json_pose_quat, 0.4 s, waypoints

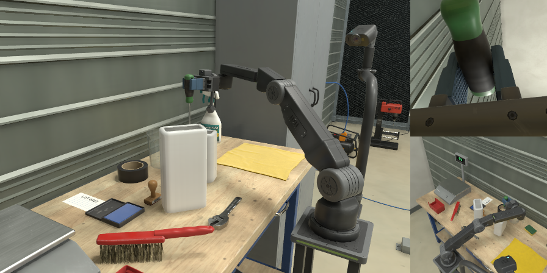R 547 -100 359, 28 96 4, -96 28 0, 29. Camera -98 863 520, 49 -82 -29, -86 -52 1
{"arm": {"position": [0.547, -0.100, 0.359], "rotation": [0.578, -0.414, 0.554, 0.433], "gripper": 0.029}}

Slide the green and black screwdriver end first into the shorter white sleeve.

{"arm": {"position": [0.550, -0.099, 0.271], "rotation": [0.564, -0.406, 0.569, 0.440], "gripper": 0.000}}
